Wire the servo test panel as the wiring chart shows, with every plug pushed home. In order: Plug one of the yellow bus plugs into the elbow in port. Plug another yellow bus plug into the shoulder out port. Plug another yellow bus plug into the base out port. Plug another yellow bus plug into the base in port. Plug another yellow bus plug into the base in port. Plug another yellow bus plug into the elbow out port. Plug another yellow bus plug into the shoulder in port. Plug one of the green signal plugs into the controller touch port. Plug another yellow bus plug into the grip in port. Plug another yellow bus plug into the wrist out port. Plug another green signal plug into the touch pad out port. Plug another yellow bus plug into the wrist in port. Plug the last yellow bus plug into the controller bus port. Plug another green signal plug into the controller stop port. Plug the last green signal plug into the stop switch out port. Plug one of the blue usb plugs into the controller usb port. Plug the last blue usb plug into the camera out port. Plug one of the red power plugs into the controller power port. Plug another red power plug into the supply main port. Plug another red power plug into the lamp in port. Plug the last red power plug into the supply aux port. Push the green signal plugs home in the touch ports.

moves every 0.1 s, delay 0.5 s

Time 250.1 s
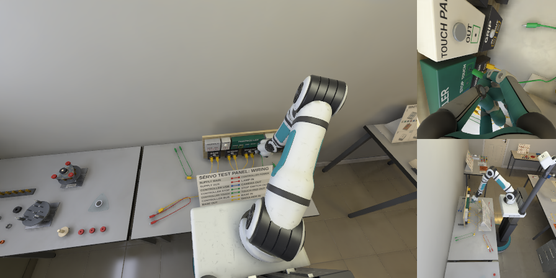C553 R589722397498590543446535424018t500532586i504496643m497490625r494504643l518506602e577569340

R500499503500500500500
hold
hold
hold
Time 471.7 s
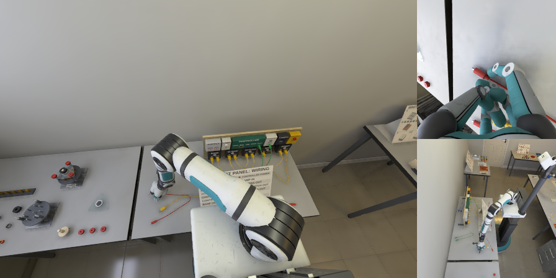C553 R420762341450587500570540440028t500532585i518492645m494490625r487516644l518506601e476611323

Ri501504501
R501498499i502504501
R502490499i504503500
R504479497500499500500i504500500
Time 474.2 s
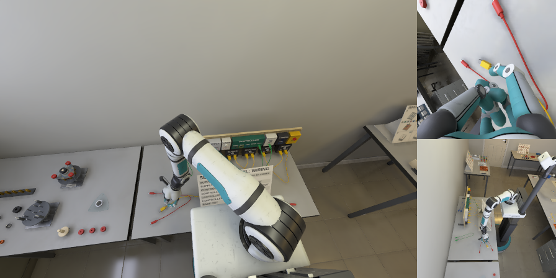C553 R444750324456585470590543491028t500533586i520494647m494489625r488517647l518506601e485596330

R490512491501498500500
R487519490500498500500
R488523491500498500500
R494520494
R499514497
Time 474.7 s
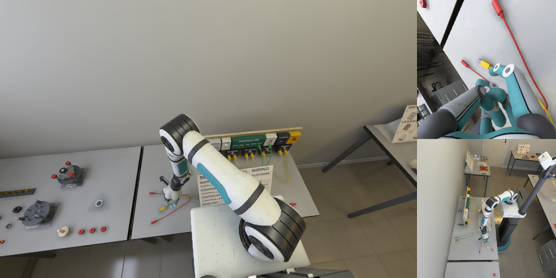C553 R444750324456585470590543490028t500533585i520494647m494489625r488517647l518506601e485596330

R501507499
hold
hold
Ri500499500
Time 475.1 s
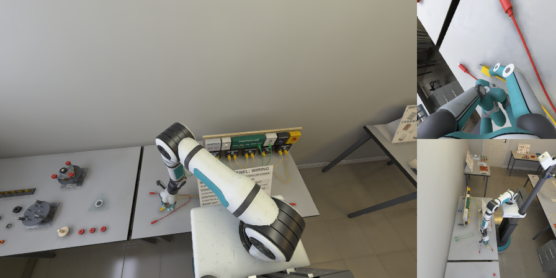C553 R439758320458585468590543493028t500533586i520494647m494489625r488517647l518506601e480604328

hold
hold
Ri487504496r508489496
Ri483506492r511485492
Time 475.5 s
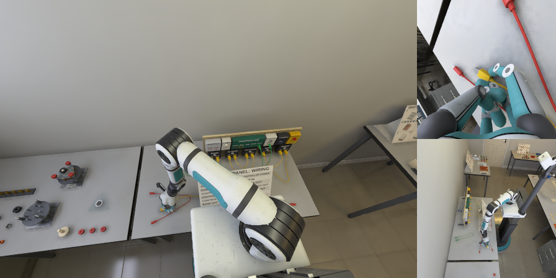C553 R438762319458585469590543494028t500533586i519494647m494489625r488516647l518506601e480609327

Ri483506491r511485491
Ri481508487r513484487
Ri482510487r514486487
hold
Ri484511488r515488488
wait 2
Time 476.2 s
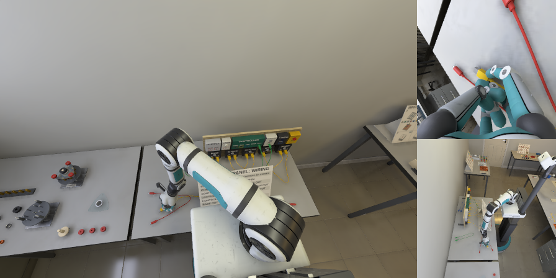C553 R438762319458585469590543494023t500532585i513493645m494490625r490510645l518506601e480608327

R501489500500497501500
R501477500500492503500
R503469502502483505500
R506466503505474506500
R509465507507468507500
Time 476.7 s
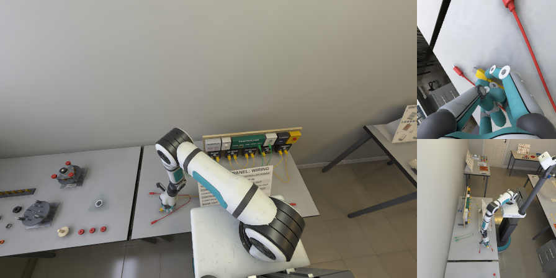C553 R438762319458585469590543494023t500533586i512493645m494489625r490509645l518506601e480608327

R512466509508466507500
R515468512509465506500
R517469514510465506500
R519471516511465506500
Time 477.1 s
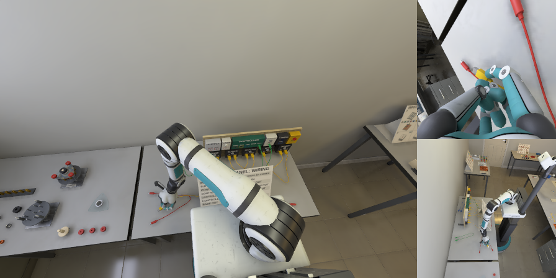C553 R438754320459584464588546506023t500532585i512493645m494490625r490509645l518506601e481602328

R521472517511465506500
R523473519511465505500
R524474521511465505500
R525475522510465504500
